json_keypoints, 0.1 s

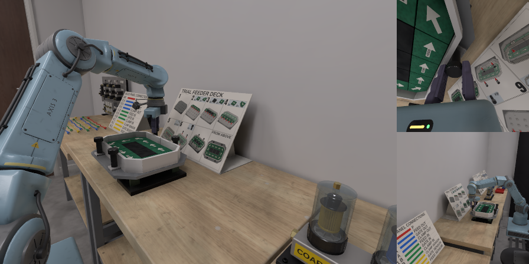R 526 333 117, 0 0 -100, 74 68 0, 26. Base. Camera 124 -380 315, 64 73 -26, 75 -66 2
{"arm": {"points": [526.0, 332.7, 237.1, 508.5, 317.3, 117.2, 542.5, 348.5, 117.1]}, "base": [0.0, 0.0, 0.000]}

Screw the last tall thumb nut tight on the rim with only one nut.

{"arm": {"points": [530.0, 328.7, 236.1, 519.2, 325.8, 116.2, 538.6, 330.6, 116.0]}, "base": [0.0, 0.1, 0.000]}
